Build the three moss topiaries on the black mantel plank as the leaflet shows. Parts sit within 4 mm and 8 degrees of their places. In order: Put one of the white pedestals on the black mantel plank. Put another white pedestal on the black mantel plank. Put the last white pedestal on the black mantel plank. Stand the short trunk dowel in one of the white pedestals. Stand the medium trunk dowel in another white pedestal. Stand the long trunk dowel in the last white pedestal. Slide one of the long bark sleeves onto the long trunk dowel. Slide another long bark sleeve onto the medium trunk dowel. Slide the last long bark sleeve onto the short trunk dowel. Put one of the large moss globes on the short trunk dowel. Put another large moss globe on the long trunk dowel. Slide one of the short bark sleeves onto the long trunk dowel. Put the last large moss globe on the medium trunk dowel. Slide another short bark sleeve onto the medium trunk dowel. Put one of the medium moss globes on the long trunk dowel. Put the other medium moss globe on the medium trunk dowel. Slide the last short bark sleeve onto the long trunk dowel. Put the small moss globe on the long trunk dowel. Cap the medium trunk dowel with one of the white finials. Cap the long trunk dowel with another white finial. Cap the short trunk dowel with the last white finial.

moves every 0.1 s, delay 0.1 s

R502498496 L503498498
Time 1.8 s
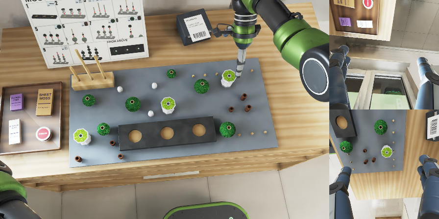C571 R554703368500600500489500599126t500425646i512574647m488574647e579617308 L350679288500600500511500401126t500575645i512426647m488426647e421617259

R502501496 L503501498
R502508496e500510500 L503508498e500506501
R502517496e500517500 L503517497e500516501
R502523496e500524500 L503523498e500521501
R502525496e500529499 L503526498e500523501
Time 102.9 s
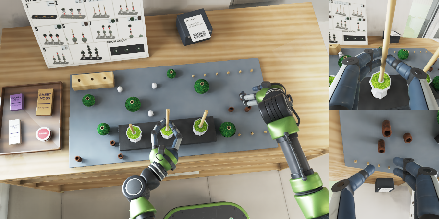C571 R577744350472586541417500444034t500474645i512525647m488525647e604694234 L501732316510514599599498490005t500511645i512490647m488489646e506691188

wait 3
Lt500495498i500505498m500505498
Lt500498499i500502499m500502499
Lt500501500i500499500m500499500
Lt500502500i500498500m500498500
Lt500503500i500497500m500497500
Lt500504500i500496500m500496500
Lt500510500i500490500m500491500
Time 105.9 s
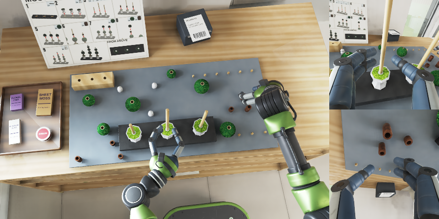C571 R577745350476590536417500444036t500473645i512526647m488526647e602693238 L501732310510514598599498490028t500523646i512478647m488478646e509690184

R500501500498500499500 L501497499493499501500
R499502501497500498500 L501495500488498501500
R499502501497500498500 L501494500485497501500
R499502501496501497500 L502493500483496501500
R500502500496501497500 L502493500483496501500
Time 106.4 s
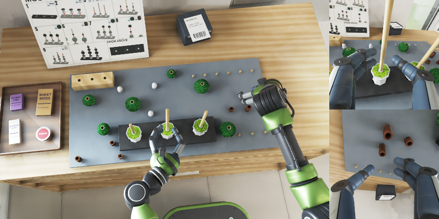C571 R576746351478592532417500445036t500473645i512526647m488526647e601692241 L501731311506532594600498494028t500523646i512478647m488478646e508689181

R500502500496501497500 L501492500483496501500
R500502500496500498500 L500492500483496502500
R499502500496500498500 L499491501483497502500
R499502500496500497500 L494489502484499502500
R499501501496500497500 L479482504489505502500
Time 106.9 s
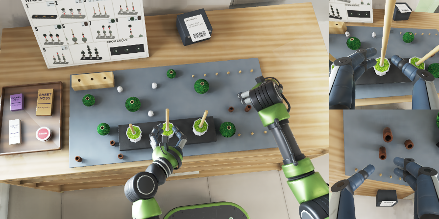C571 R576747351482595527416500445036t500473645i512526647m488526647e600692244 L501728311501554584600499499028t500523646i512478647m488478646e506689181

R499502501496501497500 L462475506496511501500t500504500i500496500m500496500
R500502501496501497500 L450471507501514500500
R500502501496501497500 L445472505503514500500t500504500
R500502500496500498500 L443479501504509500500m500498500
R499502500496500498500 L441486498504504499500
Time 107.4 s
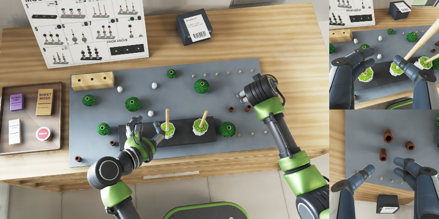C571 R576749352487597520416500446036t500473645i512526647m488526647e598690249 L480717313515557581598500482035t500527646i512474647m488475646e504694201

R499502500496500498500 L440494496504498499500
R499502500496501497500 L440499496504494500500
R500502500496501497500 L441502495504492500500
R500502501496500497500 L442503494503491500500
R500502500496500497500 L444507492504491500500
